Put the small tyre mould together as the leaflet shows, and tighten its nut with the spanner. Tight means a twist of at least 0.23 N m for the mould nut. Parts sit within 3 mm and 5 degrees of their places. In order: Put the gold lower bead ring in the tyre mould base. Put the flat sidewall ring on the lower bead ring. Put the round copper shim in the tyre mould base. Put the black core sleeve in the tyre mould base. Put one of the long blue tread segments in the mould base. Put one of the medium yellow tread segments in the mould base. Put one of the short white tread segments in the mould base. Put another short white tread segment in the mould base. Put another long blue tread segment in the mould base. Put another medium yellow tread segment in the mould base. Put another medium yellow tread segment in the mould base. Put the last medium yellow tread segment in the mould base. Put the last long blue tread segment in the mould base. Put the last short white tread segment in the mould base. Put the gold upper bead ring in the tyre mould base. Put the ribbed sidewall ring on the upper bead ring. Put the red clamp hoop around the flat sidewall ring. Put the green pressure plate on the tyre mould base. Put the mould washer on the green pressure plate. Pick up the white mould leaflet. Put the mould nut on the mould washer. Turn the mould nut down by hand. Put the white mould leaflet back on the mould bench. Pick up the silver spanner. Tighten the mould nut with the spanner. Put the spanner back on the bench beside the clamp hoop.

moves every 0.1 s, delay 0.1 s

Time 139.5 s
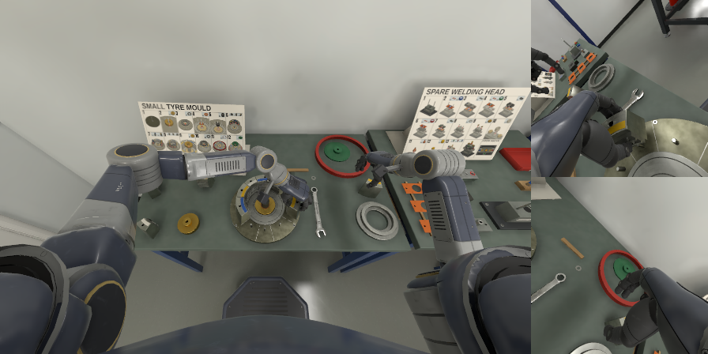C556 R584630338500600500483500599054t515512624i523581626m506581625r490540566l479539559e600610243 L524650321504600498404504526034t514478624i524429626m505429626r490457556l478458551e426580309 E500556

L488501502i497526491
L490501501
L494502500
L498504499
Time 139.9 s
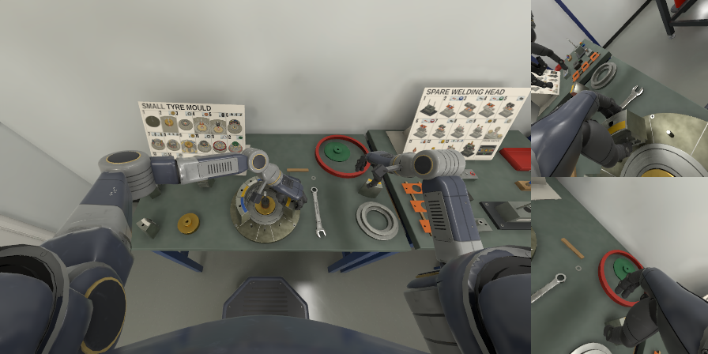C556 R584630338500600500483500599054t515512624i523581626m506581625r490540566l479539559e600610243 L520651322508600498403508523034t514478624i524430626m505429626r490457556l478458551e422583307 E500556

L500508498
L500510499
L499510499e503505499
L498508499e502504499
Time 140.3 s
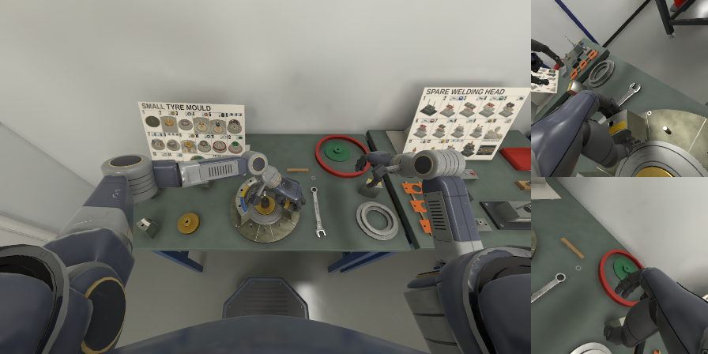C556 R584630338500600500483500599054t515512624i523581626m506581625r490540566l479539559e600610243 L520655322508600498403508523034t514478624i524429626m505429626r490457556l478458551e422585306 E500556

L498504499e501502499
hold
hold
hold
